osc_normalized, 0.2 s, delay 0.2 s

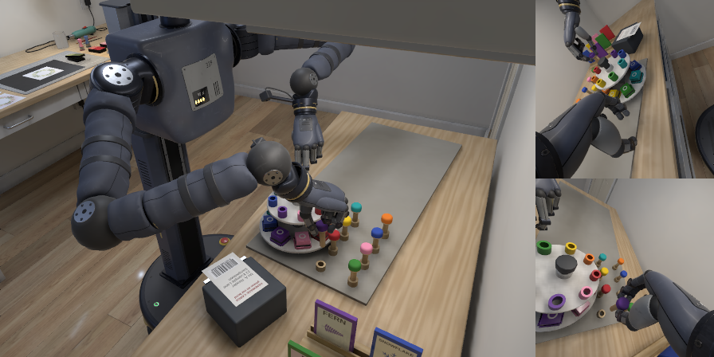R 562 -168 929, 2 3 -100, 56 83 4, 16, tips 15 30 124, 25 62 125, 6 61 125, -10 41 58, -21 40 52. L 372 65 875, 0 0 -100, -58 81 0, 41, tips 16 -19 124, 23 -74 125, 6 -75 125, -10 -41 66, -22 -38 59. Base. Camera 838 -717 1479, -49 66 -58, 82 57 -4

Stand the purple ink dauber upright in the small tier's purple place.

[-0.173, 0.033, 0.084, 0.000, 0.000, 0.000, 0.96, 0.000, 0.000, 0.000, 0.000, 0.000, 0.000, 0.000, 0.000, 0.000, -0.006, 0.011, -0.002, 0.000, 0.000, 0.000, 0.000, 0.000, 0.000, 0.000, 0.000, 0.000, 0.15, 0.000, 0.000, 0.000, 0.000, 0.000, 0.000, 0.000, 0.000, 0.000, 0.000, 0.000, 0.000, 0.000, 0.000, 0.000, 0.000, 0.000, 0.000]
